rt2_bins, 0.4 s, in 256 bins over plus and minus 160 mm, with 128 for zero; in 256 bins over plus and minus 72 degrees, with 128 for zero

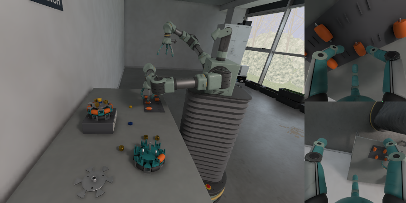R 450 -372 365, 0 0 -100, 0 100 0, 142, tips 0 -82 147, 71 41 147, -71 41 147. L 513 35 47, 0 0 -100, -31 95 0, 62, tips 0 39 147, 34 -20 147, -33 -19 147. Base. Camera 286 1110 513, 16 -90 -41, -98 -20 7

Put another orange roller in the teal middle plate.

0 128 128 128 128 128 128 0 128 128 128 128 128 128 128 128 128 129 128 117 128 128 128 143 128 128 128 128 128 128 128 128 128 128 128 128
